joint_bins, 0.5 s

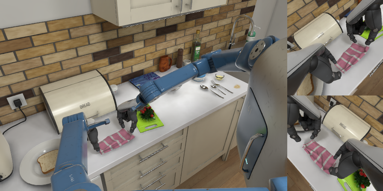R joints 24 62 -47 123 25 -76 85, 622 -351 977, 2 14 -99, 88 -47 -5, 23, tips 21 36 177, 22 97 178, 9 62 105, -14 57 94, -30 55 85. L joints 74 7 -96 69 85 -42 2, 743 -213 977, -16 -3 -99, -48 87 5, 22, tips 21 -35 177, 21 -97 178, 9 -62 106, -14 -57 93, -30 -55 85. Torso joints 568. Camera 370 439 1765, 16 -80 -58, -98 -19 -2

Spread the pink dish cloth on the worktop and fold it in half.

139 130 129 102 178 148 78 42 128 128 128 128 128 128 128 128 128 128 128 128 128 128 128 127 99 134 75 153 92 73 42 128 128 128 128 128 128 128 128 128 128 128 128 128 128 128 128
